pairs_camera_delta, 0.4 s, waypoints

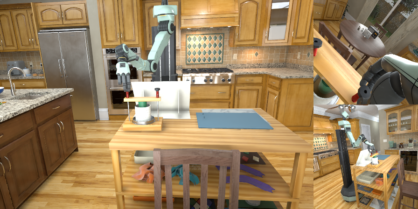R -186 -103 1278, 4 96 27, 11 27 -96, 25, tips 19 34 148, 31 78 150, 8 78 149, -13 49 74. Base. Camera 496, -3 -96 -27

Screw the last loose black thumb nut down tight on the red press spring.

position x=+0 y=+0 z=+0 rotation rx=+1.1 ry=+35.1 rz=+10.1 grip=-15 thumb thumb_x=+3 thumb_y=+17 thumb_z=-4 index index_x=-2 index_y=-12 index_z=-3 middle middle_x=+0 middle_y=-9 middle_z=-3 ring ring_x=+0 ring_y=+1 ring_z=-5 | base forward=+0 left=+0 turn_left=+0.0
